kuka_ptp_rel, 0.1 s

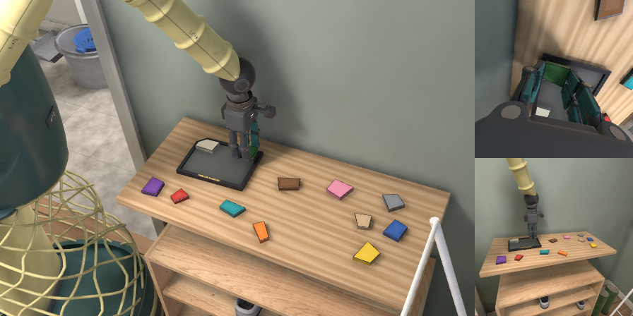R joints 141 -14 16 107 1 -32 43, 678 17 47, -1 0 -100, -38 -92 0, 42. Torso joints 629. Base. Camera 840 -1040 1076, -12 70 -71, 99 8 -10

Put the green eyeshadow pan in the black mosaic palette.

PTP_REL {A1 -0.16, A2 0.00, A3 -0.04, A4 0.09, A5 -0.02, A6 0.24, A7 -0.02}
GRIP(38.8)
